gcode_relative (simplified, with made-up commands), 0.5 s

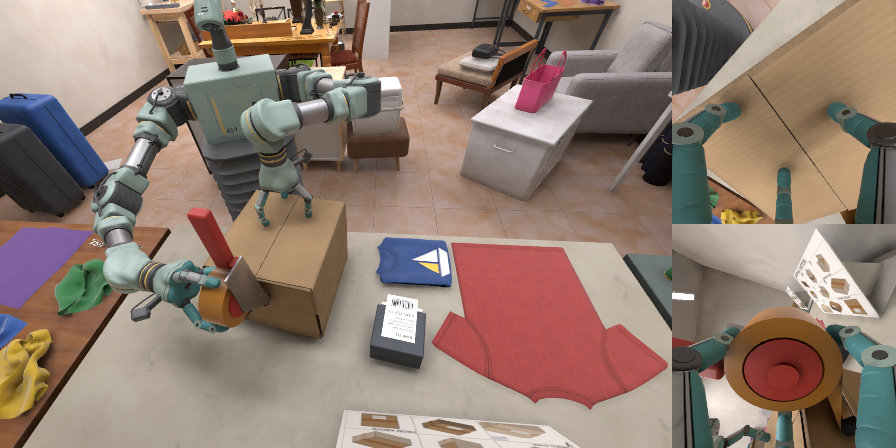R 754 -64 1081, 51 86 0, -19 12 -97, 99, tips 0 -59 146, 52 26 147, -48 29 147. L 513 75 1047, 0 -1 -100, 54 84 -1, 106, tips 0 61 146, 52 -30 146, -53 -31 146. Base. Camera 1108 90 1561, -69 13 -71, 25 96 -7

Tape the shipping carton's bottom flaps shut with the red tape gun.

T1 G91 G1 X3.5 Y-0.8 Z0.1 A-0.1 B-0.2 C0.2 S84.6
T1 M100 (index) -0.5 1.6 -0.9
T1 M100 (middle) -1.4 -2.4 -0.1
T2 G91 G1 X0.0 Y0.0 Z0.0 A0.0 B0.0 C0.0 S108.3
